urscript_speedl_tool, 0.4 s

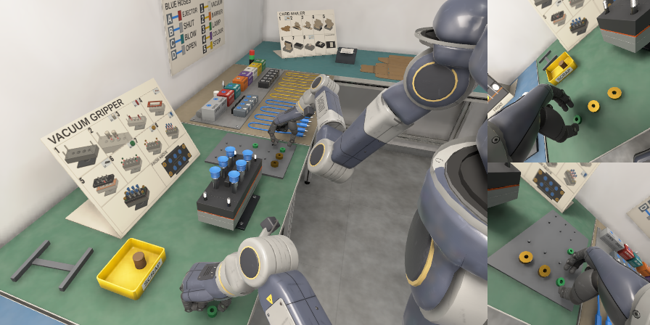R 141 562 930, 0 100 0, -94 0 33, 33, tips 15 23 125, 24 71 125, 6 71 125, -10 40 66, -22 39 60. L -63 571 337, 0 100 0, 92 0 -39, 33, tips 15 -23 124, 23 -71 125, 6 -71 126, -10 -40 66, -22 -40 60. Base. Camera 1411, 0 57 82, 100 0 0

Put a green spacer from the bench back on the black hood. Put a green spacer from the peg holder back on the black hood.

speedl(in_tool([-0.005, -0.002, 0.041, 0.00, 0.00, 0.00]), a=5) # right
rq_move(166) # right
set_thumb([0.000, 0.000, 0.000]) # right
set_index([0.000, 0.000, 0.000]) # right
set_middle([0.000, 0.000, 0.000]) # right
set_ring([0.000, 0.000, 0.000]) # right
set_little([0.000, 0.000, 0.000]) # right
speedl(in_tool([-0.002, 0.002, 0.040, 0.00, 0.00, 0.00]), a=5) # left
rq_move(166) # left
set_thumb([0.000, 0.000, 0.000]) # left
set_index([0.000, 0.000, 0.000]) # left
set_middle([0.000, 0.000, 0.000]) # left
set_ring([0.000, 0.000, 0.000]) # left
set_little([0.000, 0.000, 0.000]) # left
set_base([0.000, 0.000, 0.000])
